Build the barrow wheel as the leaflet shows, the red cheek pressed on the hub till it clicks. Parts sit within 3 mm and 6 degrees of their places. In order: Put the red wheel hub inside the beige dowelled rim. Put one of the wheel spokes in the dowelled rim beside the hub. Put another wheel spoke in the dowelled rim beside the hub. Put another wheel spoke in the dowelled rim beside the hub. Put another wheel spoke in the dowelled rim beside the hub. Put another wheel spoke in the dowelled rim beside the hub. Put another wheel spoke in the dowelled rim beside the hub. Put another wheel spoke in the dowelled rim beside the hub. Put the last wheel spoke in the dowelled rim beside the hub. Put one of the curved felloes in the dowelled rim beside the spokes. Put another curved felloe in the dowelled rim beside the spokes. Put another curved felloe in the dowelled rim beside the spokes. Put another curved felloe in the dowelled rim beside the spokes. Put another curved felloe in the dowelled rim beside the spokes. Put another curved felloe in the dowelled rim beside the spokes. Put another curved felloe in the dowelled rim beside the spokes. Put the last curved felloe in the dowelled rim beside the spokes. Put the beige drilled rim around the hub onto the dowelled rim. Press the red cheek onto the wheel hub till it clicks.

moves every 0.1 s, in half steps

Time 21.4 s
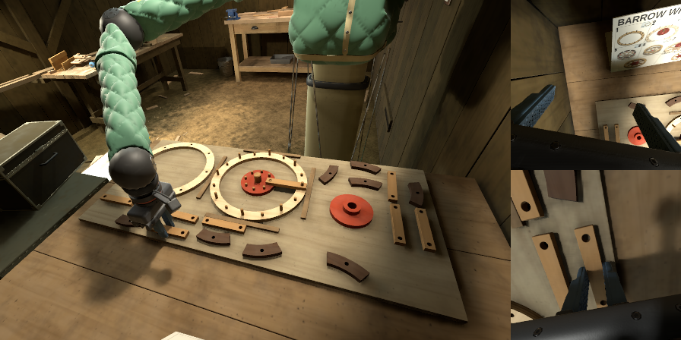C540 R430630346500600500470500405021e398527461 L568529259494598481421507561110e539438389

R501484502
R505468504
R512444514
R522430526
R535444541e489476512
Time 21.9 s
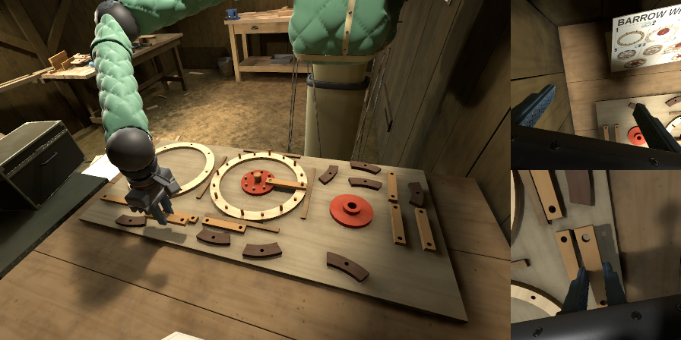C540 R433618350500600499470499405021e396522465 L568529259494598481421507561110e539438389

R551470557
R567488578
R578496590503502501500
R585498602
R588498602
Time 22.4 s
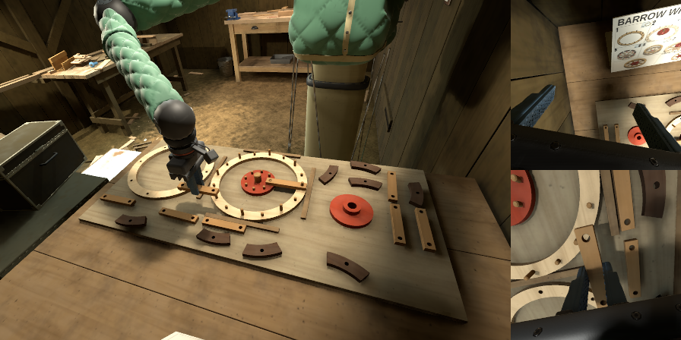C540 R452616373499600500470500405021e391520475 L568529259494598481421507561110e539439389

R584498596e492510524
R580500593e495508518
R567504578e498510511
R552508559
R533512535
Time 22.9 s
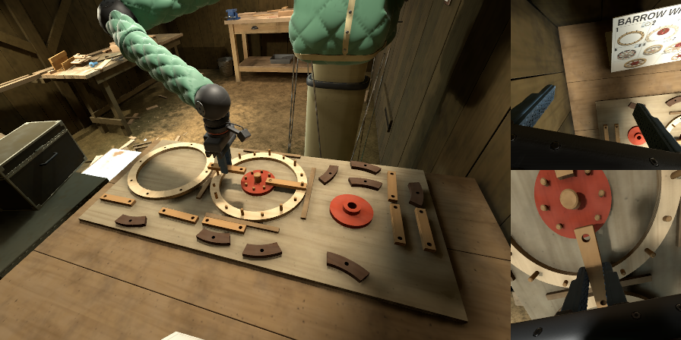C540 R469618393500600500470500405021e389522481 L568529259494598481421507561110e539439389

R518514519
R507510507
hold
hold
hold
hold
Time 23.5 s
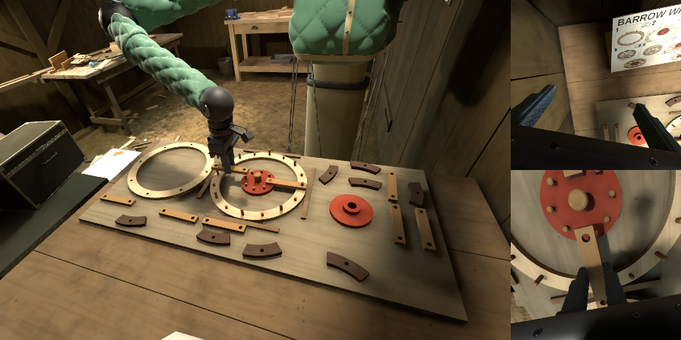C540 R470620394500600500470500405021e389523482 L568529259494598481421507561110e539439389

R503500501498502501500
R503506501
R504508502
R503506501
R503506501
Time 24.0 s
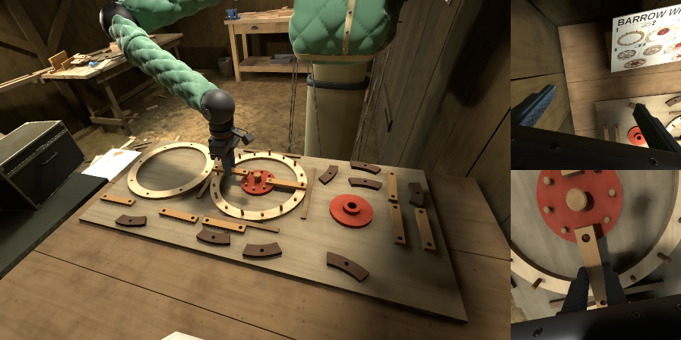C540 R470622394500600500469500405021e389525482 L568529259494598481421507561110e539439389

R503506501
R503508501
R503508501
R504506502
R504506502
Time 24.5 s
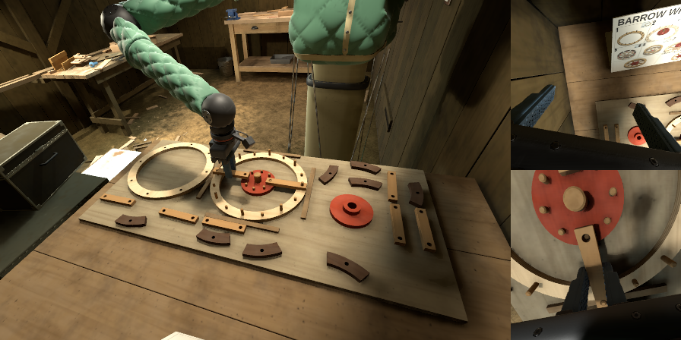C540 R470625394499600500469500405021e390526481 L568529259494598481421507561110e539439389

R501508502
R501508502
R504506502
R504504502
hold
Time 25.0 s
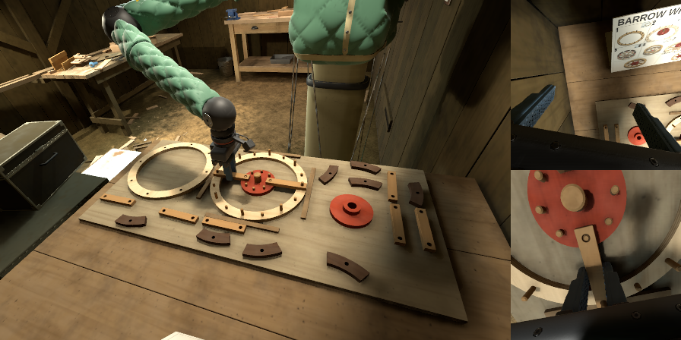C540 R470627394500600500469500405021e390527481 L568529259494598481421507561110e539439389

R501500502500500500500
hold
hold
R503496501
hold
R503498501500500500500
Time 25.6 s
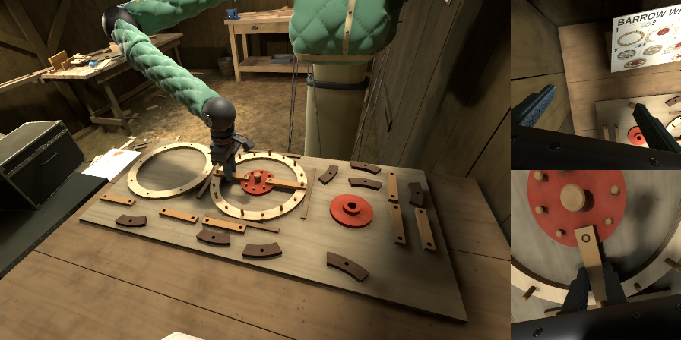C540 R470627394500600500469500405021e390527481 L567529259494598481421507561110e539439389

hold
R503496501
hold
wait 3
R504496502500500500514
R504496502500500500510
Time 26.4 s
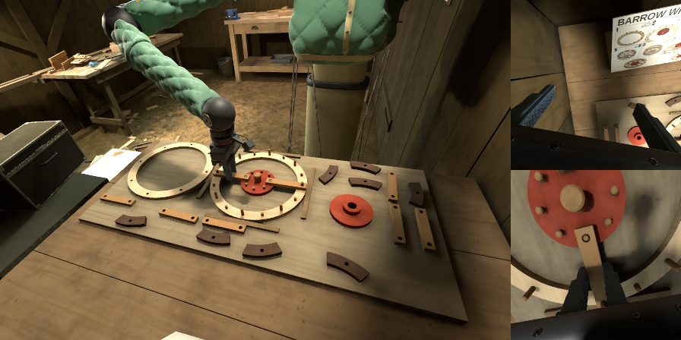C540 R470627394500600500469500405024e390527481 L568529259494598481421507561110e539439389

R501498502
hold
R503492501
R504480502
R493464500501500502505
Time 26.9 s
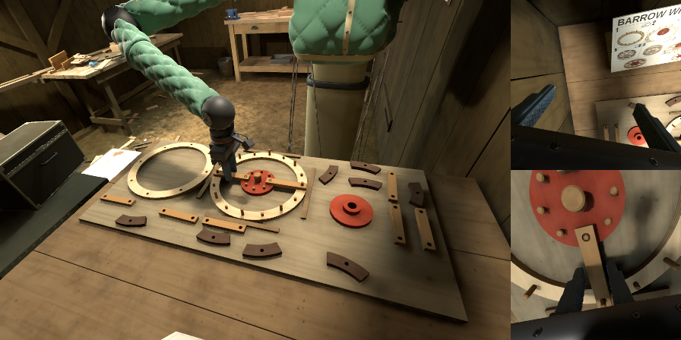C540 R470625394501600500469500405031e390527482 L568529259494598481421507561110e539439389

R473450496
R446454491
R419472487
R397488483e486478533
R385496479
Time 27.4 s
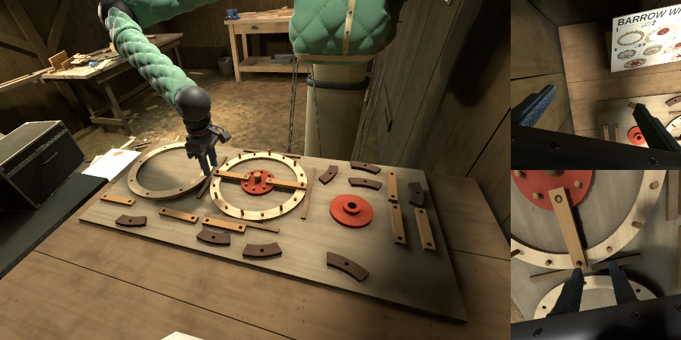C540 R452617391500600500469500405036e386520490 L568528259494598481421507561110e539439389

R382496478
R382496478
R380496479498498501500
R377496479e497492507
R383496480
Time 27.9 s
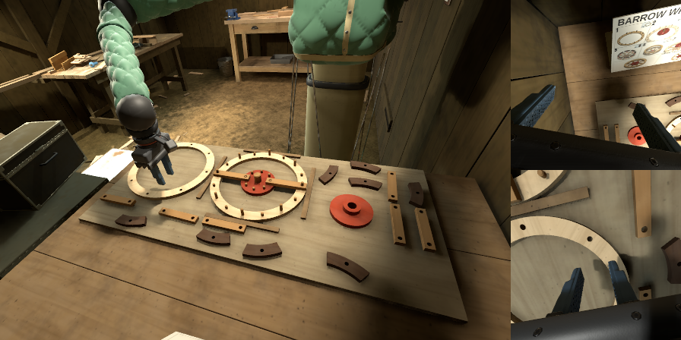C540 R419617385500600500470500405036e384516498 L568529259494598481421507561110e539439389

R382494478
R382496478
R387498479
R404504483
R429516488
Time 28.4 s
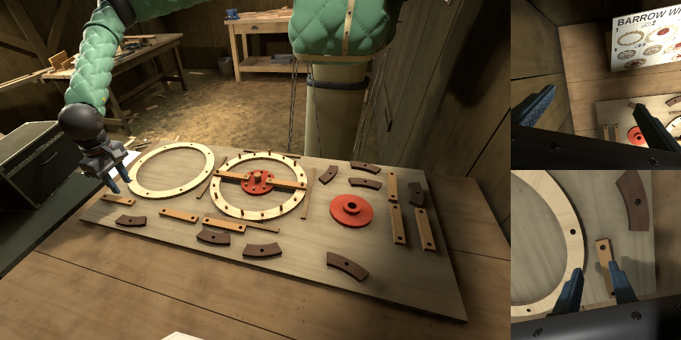C540 R388618379501600500470500405036e384516498 L567529259494598481421507561110e539439389

R457524493
R482522498
R496514501e508510468
Re507506474
hold
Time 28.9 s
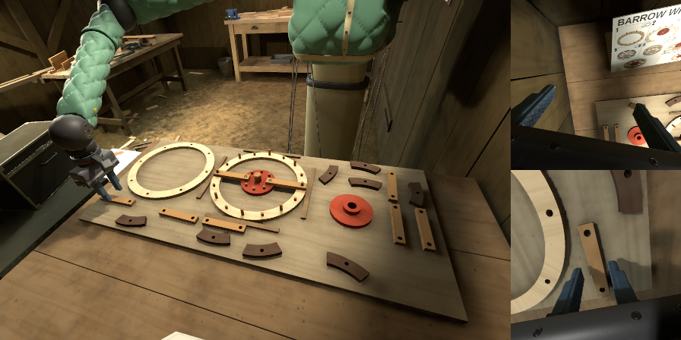C540 R381623378500600500470500405036e384518496 L568529259494598481421507561110e540439389

hold
hold
R503508501500498500500
R503520501
R504526502
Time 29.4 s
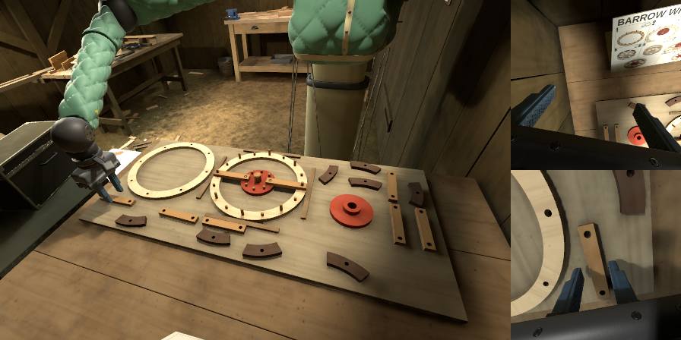C540 R381625378500600500470500404036e385519495 L568529259494598481421507561110e539439389

R504524502
R504516502
R504504502500500500464
R503498501
hold
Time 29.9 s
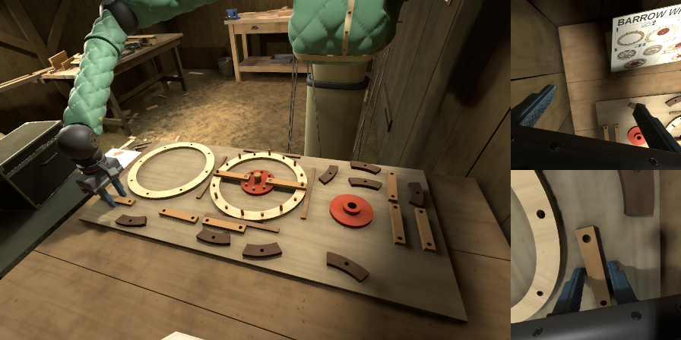C540 R382630378500600500471500404025e385521494 L568529259494598481421507561110e539439389

hold
R501494502
R501482502
R504466502
R516444506500504500500
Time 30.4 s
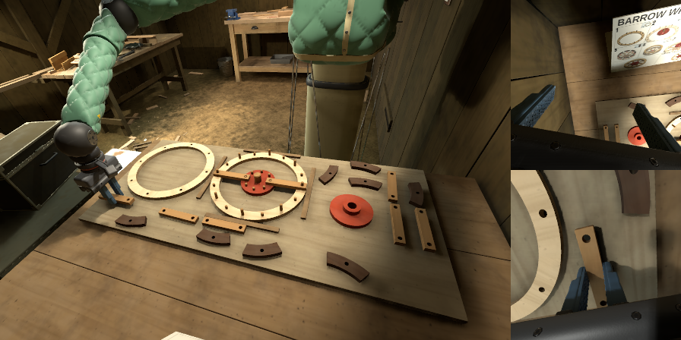C540 R381627378500600500470500404021e385520495 L567529259494598481421507561110e539439389

R533430509500508500500
R553444515500512500500
R573470523501516502500
R597488529500520500500e501500497
R614494534500524500500
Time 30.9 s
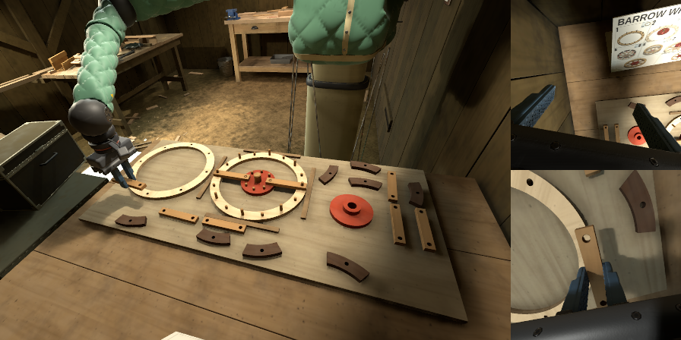C540 R398616383500600500458499409021e383515501 L568528259494598481421507561110e540439389

R621498537502528499500
R624498537502528499500
R628498537500528500500
R629498538500530500500e506516477
R625496539501528497500e507514471
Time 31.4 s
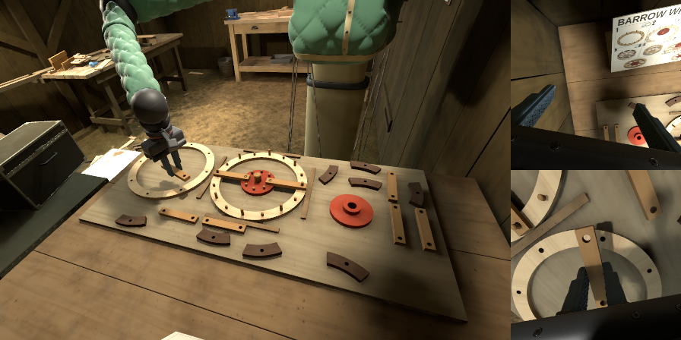C540 R431616393499600500436499424021e383517502 L568529259494598481421507561110e539439388

R626496536501528497500e508518468
R626498536500528500500e512526461
R626498536500528500500e515528454
R624498537500528500500
R612498533500526500500
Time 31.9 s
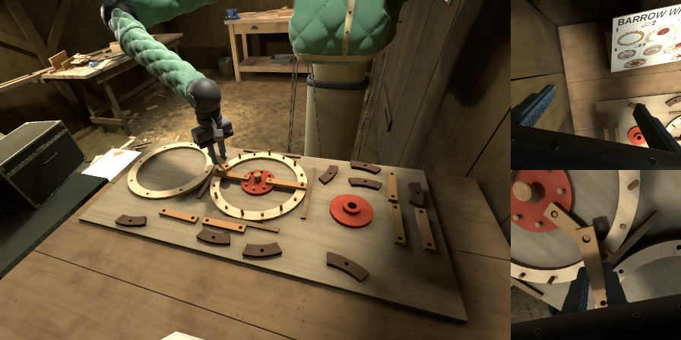C540 R464616402500600500418499443021e386523493 L568529259494598481421507561110e539439388

R597502529502522499500
R573508523502516499500
R548512514500510500500
R523514509
R509508503
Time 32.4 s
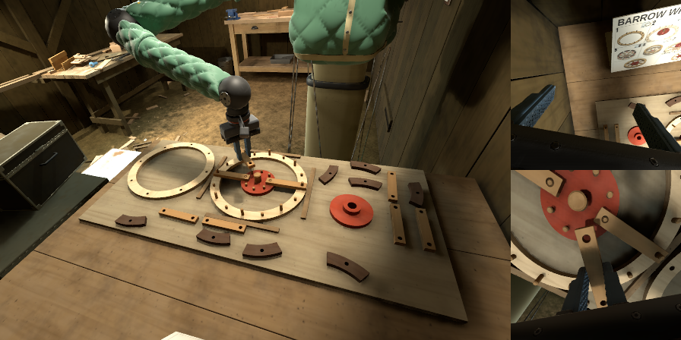C540 R481619407500600500411500454021e389530486 L567529259494598481421507561110e539439389

hold
hold
hold
R503498501
R503502501
R503506501
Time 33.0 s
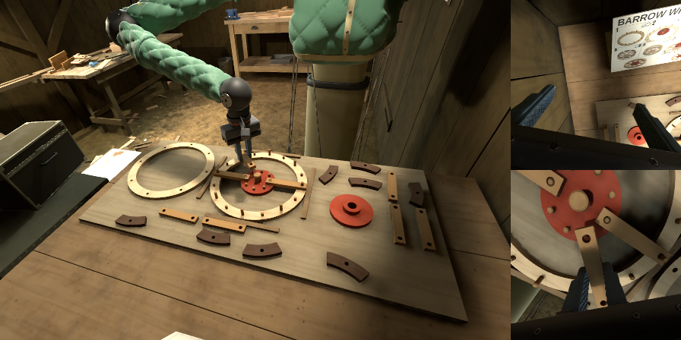C540 R481620407500600500411500454021e389530486 L568529259494598481421507561110e539439389

R503506501
R503506501
R501508502e503500491
R501508502
R503506501
